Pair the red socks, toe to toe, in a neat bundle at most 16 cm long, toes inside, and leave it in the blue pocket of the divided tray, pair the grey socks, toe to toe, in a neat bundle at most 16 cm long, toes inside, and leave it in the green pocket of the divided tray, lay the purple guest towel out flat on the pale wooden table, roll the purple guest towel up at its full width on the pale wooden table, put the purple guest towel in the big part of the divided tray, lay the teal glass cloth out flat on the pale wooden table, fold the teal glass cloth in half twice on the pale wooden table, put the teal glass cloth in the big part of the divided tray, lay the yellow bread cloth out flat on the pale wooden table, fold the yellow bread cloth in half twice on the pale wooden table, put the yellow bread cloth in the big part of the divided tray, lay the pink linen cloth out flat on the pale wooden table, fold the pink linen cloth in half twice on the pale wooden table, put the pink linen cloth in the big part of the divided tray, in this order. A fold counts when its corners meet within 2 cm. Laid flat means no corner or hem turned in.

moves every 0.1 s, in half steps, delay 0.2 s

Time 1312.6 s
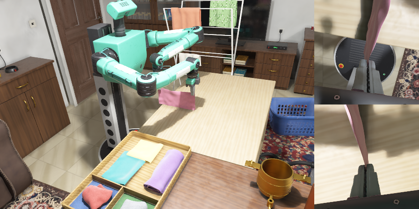C530 R541688597504600507548492587002e470633530 L488688625504600507451509413002e557612676

R481516469513500493500 L482512471513500493500
R482516471513500493500 L484516471513500493500
R482520471513500493500 L484520473513500493500
R482522473513500493500 L484524473512500491500
R482526475514500491500 L484526473512500491500
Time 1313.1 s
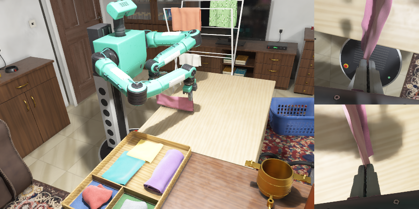C530 R536692589510598519547479586002e457639521 L484692617510598519452521415002e549614660

R484526475514500491500 L484528473513500493500
R484528473513500493500 L484530475513500493500
R484528475513500493500 L487530476512500491500
R485528477513500493500 L487528478512500491500e461514453
R485526477511500494500 L485528477511500494500
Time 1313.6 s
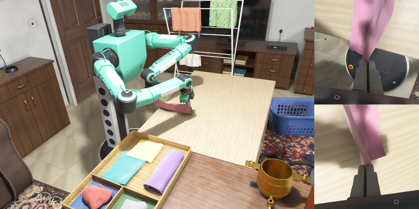C530 R532700581517594530545465582002e444646515 L480700609517594530454535418002e540619647

R485526477509500494500 L485528477509500496500
R485528477509500494500 L485528477507500496500
R487524476509500494500 L487526476507500494500
R485526479509500496500 L483526479507500494500
R485526479509500496500 L484526483507500494500
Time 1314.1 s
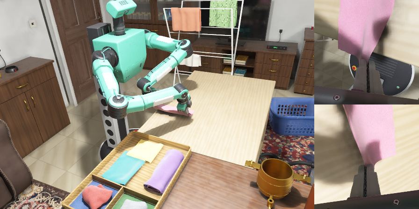C530 R528707575522590539543455579002e433649512 L476707602521590539456544422002e531624637

R486526481509500494500 L486524483507500494500
R488520484 L488520484507502496500
R492514491503500497500 L494514489505502497500
L497508497
R498500500502500500500
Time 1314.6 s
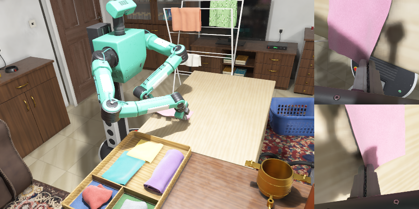C530 R525713570525586544541449576002e426653511 L473713598525586545458551425002e523629631

hold
hold
hold
R500496502500500500514 L500494502500498500514
R500492500498500500521 L498490500500498500521
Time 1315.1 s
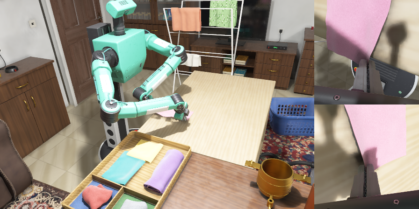C530 R525713569525586545541448575002e426653511 L473714598525586544458551425002e522629631

R497486495495500503500 L495486495497500503500
R491482488489502506506 L491484488491500506505
R488482482484500510500 L488482480484500510500
R486480481480500510508 L485480479480500510508
R493462487480500510500 L489464488480500510500
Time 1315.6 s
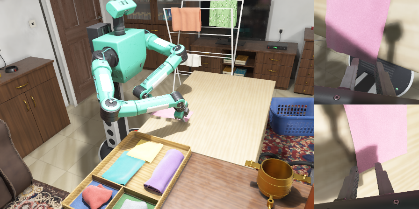C530 R524711567522589539543455578029e427650510 L472711595521589539456545422028e524628632

R500444498482500510507 L496448499482500510508
R504434509482500510500 L502436510484500510500
R505434513482498510500 L508432517484500510500
R508442519482494510500 L517438523482506510500e549462549
R511450524480488510504 L530448526482512510503e556466560
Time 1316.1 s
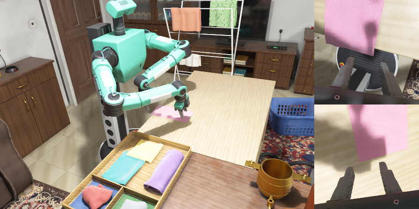C530 R524698566513596523546473584044e434641510 L471698594513596524453527416044e532621639

R514454536480484510500 L546456535482514512500e566476578
R515456544479484509500 L560462542482514512500e574484597
R513466542483488508500 L556470543484512512500e562490591
R511478532487492507500 L542478536490508508500
R505488515493496504500 L521488520495504503500
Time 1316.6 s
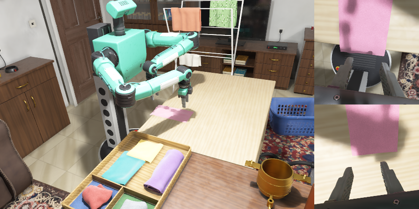C530 R527687574503600508537492592048e450633515 L483687603505600507442508419047e549614659

R499498506 L506496507498502500504
R498498500 L498498500
L498498500500500500497
hold
hold
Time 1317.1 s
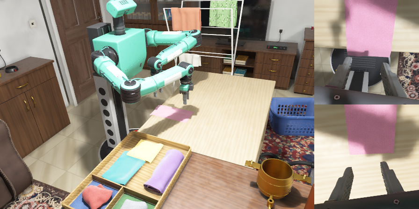C530 R528685576502600504536495593048e453631517 L486686605503600504440505420048e552614664

hold
hold
R498496502498494498500e504506501 L509496512501506496500
R498492502493486497504 L521490522500514492500
R497488503487478499500 L534484534500524490500
R498482502483474497500 L544480542501530487500
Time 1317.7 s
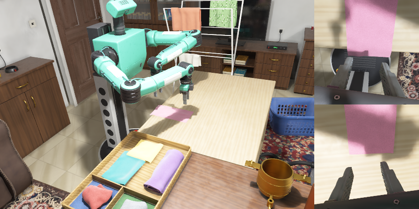C530 R528685576502600503533496594048e453632517 L487686606505600504438507422048e552614666

R497486503483470497500 L546482545501534485500
R497486503483470496505 L548482541501534484505
R497488503483470496505 L544484536501534484500
R497488503483470496497 L543486530501534484497
R497490505483470497500 L542490526501534484500e508472537
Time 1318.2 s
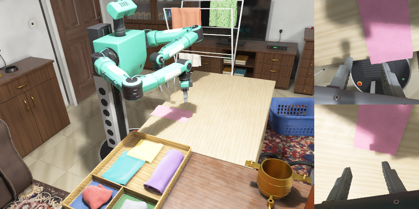C530 R527682576506599490509509599053e456627519 L499681616518598501420515442053e556607677

R497494505483470496500 L544494523501534484500
R495498507484470493500 L541494522500532482500
R495498507485470489500 L539496520498530480500
R495498507485470489500 L541496518495530478500
R495498507487470488500 L541498518495530478500
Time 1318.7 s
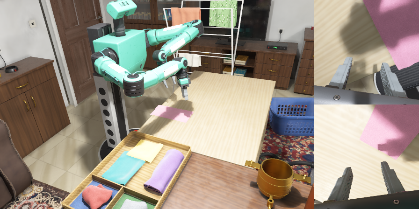C530 R527681577515596478483524596050e457624519 L510679622532595494410528468050e558601686

R496500509487470488500 L541500518495530478500
R496500509487470488500 L542502516495532478500
R496500511487472488500 L541500512495532478500
R495500513487470486500 L539498510495530478500
R495500513485470487500 L534498507495530478500e503492542
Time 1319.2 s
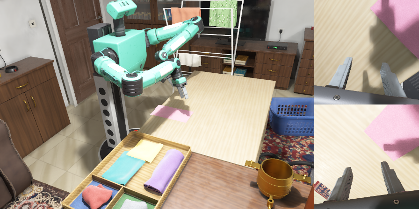C530 R526681579531591473462538584050e455623518 L522679626545587479411545492050e560599697

R495498513485470489500 L531500504493530479500e502494540
R495498513487470488500 L530500498493530479500
R495500515487470488500 L527502494495530478500
R495504515489470486500 L524504489493530479500
R497504515488470482500e486502491 L523504485489528478500
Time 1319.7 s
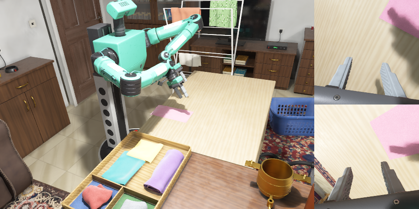C530 R525681582549583473446553566050e453623517 L531680626553576461422561513050e561598707

R496506517490470480500 L521508481487526478500
R496506521490470480500 L516510480487526476500
R496510521491472479500 L514512479487526476500e509544523
R496510521492472481500 L514512479487526478500e509558533
R496510519493476485500 L510512481490520482500e509558531
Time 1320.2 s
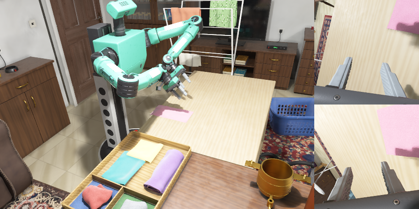C530 R525683586567571481441568544050e449625514 L536682622554560441440577524050e562605712

R495506515493482487500 L505508487491514486500e505546523
R496504509496490493500 L500506492494508493500e503528514
hold
hold
hold
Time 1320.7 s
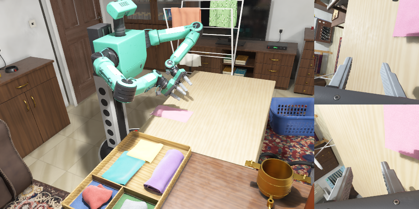C530 R524685590577563489443576531050e446628513 L539685618552549430454585525050e564614717

hold
B494498500
B482494500
L494496501500500498500 B469489501
L488492503 B458485501
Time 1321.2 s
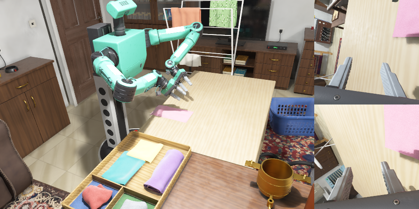C530 R523686590577563489442576531050e443628514 L538685618552549430453585525050e561614718

B449481501
B443479502
B439478502
B438479502
B440479501
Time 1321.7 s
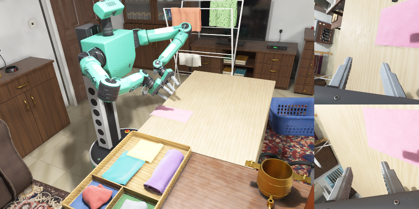C530 R497685595577563489442576531050e416628519 L511684623553549430454585525050e533614723

B446481501
B454483501
B464487501
B476491501
B489496500
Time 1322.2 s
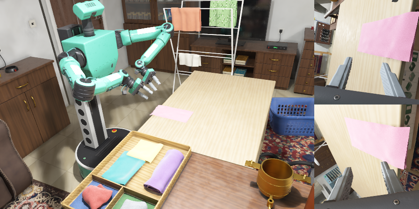C530 R468685600577563490443576530050e390628523 L482684628553549431454585525050e505614728

hold
hold
hold
hold
R494496501 L494496501
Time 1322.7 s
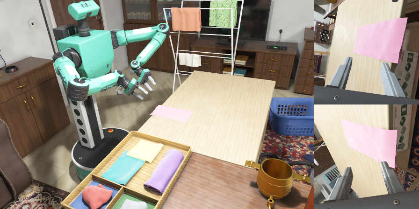C530 R464686601577563490442576531050e387628524 L479685629553549431453585525050e502614729

R498506500e500508500 L498506500e500508500
R500522500e500522500 L500522500e500522500
R500536500e500538500 L500536500e500536500
R500546500e500548500 L500546500e500548500
R498556500e500556500 L498556502e500558500
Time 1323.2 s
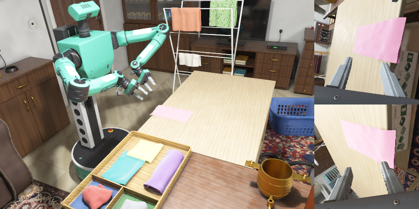C530 R464689601577563490442576530050e387632524 L478688629553549431454585525050e502618729

R498556502e500556502 L498556502e500558500
R498546502e500546500 L498546502e500546500
R498538500e500540500 L498536500e500538500
R496540501e500542500 L496540501e500542500
R498544500e500548500 L498544500e500548500
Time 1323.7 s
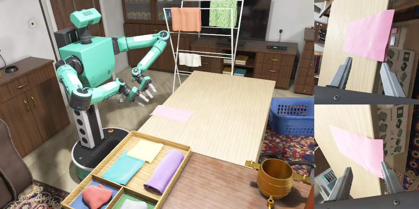C530 R464702601577563490442576530050e387645524 L478701629553549431454585524050e502631729

R498542500e500546500 L498542500e500544500
R498530500e500536500 L500530500e498534502
R498514502 L498514500
hold
hold
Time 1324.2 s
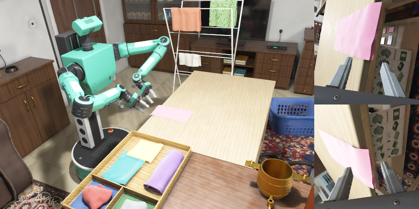C530 R464712601577563490442576531050e387654524 L478711629553549431454585525050e502641729

hold
hold
R501508496500500500505 L503508493
R505516493 L505516487500500500505
R510524490500502500500 L508526480
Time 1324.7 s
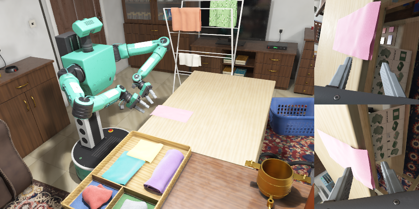C530 R464712601577563490442576530050e387655524 L478711629553549431454585525050e502641728

R516526488 L511530477500502500500
R517524486 L515526476500502502497
R519516486 L518518478500502502500e501500485
R522508487500502500504 L521508481e500496490
R525504491 L523504483
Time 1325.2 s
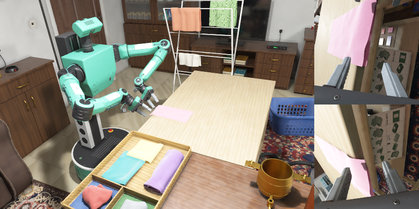C530 R468718598577563489442576531055e386658524 L482718623552549430453585525052e503645724

R527500490 L521502485
R524498489 L519500486
R520498490 L516498486
R517498494 L514498489
R514498497500500500503 L509498492
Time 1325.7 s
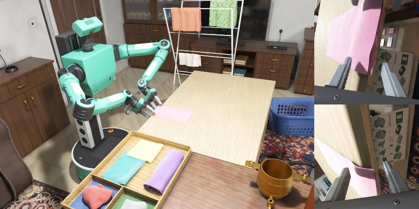C530 R474719595577563489443576532059e387657524 L487719619552550430453585525052e503644723

R508498500 L505498497
R504498501500500500494
L500498500
R498498500 L498498500
hold
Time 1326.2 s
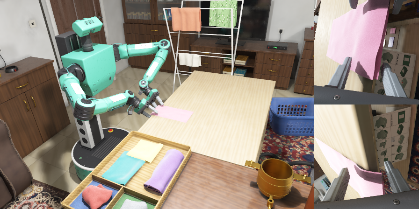C530 R477719594577563489442575532056e388657525 L489719617552550430453585525052e503644723

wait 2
R498494500 L498494500
R498490500 L496490501500500498503
R497486503e502488500 L496484501
R495484505500498498503e502486500 L494482501500500500495
R495482505 L496482499500500500500e499482494
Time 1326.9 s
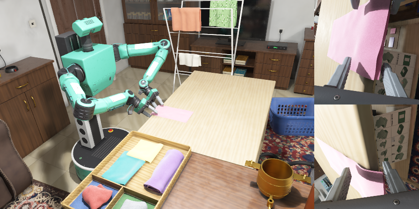C530 R477718594577563489442575532056e388656525 L489718617552549430454585525055e503643723

R495482503500500500491 L496484499502500500497
R498480500 L497480497
R498486502500500500493 L496484499500500500496
R498484500 L500484500
R498484500500500500496 L502484502500500500497
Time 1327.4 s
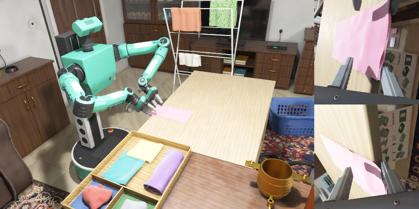C530 R476714594577563489443576531044e388653525 L488714617552550430454585526043e502639722

R498488498 L502486500
R498492500 L502488500
hold
R500496500
hold
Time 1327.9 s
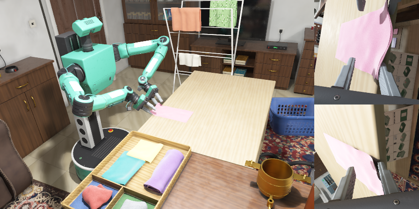C530 R476711594577563489443576531040e388651524 L489710616552550430454585526040e502637723

R498498500
hold
R498498500500500500492 L498498500500500498492
R498500500 L496502501
R498502502500500500486 L495506503500500500488
R497504503 L495506503
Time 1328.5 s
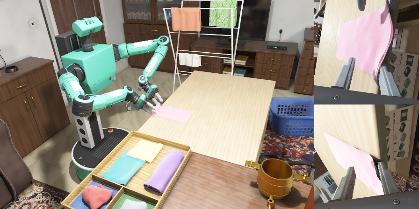C530 R476711594577563489443576531032e387651524 L489710616552549430454585526032e502638723

R497504503500500498492 L497504505500500500492
R495504503 L495504503
R493504504500500500493 L495504503500500500493
R493506504 L493506504
R493506504500500500495 L493506504500500500495
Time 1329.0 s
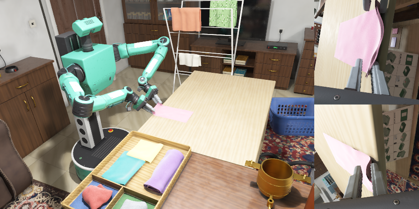C530 R476713595577562489443576531008e388653524 L488712617552549430454585526008e502639723

R493506506 L495506503
L495504503
R497500503
hold
hold
